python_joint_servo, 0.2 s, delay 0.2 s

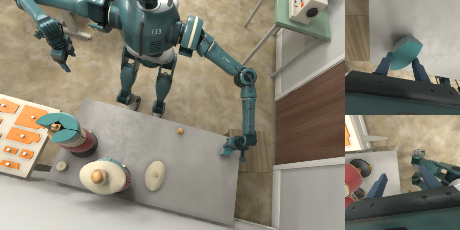R joints 116 85 -97 138 -74 101 -44, 281 -308 1047, 0 0 -100, -99 -15 0, 79. L joints 71 72 -93 57 97 -69 -17, 422 615 820, 0 0 -100, -1 -100 0, 49. Torso joints 397. Base. Camera 718 176 1835, -37 6 -93, -22 96 15
right.servo_j([2.028, 1.479, -1.688, 2.401, -1.289, 1.763, -0.774])
right.gripper.move(0.079)
left.servo_j([1.232, 1.255, -1.618, 0.993, 1.690, -1.207, -0.297])
left.gripper.move(0.049)
torso.move(0.397)
base.move(0.000, 0.000, 0.000)

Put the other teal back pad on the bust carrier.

right.servo_j([2.028, 1.480, -1.688, 2.402, -1.289, 1.763, -0.775])
left.servo_j([1.255, 1.273, -1.608, 1.018, 1.674, -1.236, -0.285])
left.gripper.move(0.038)
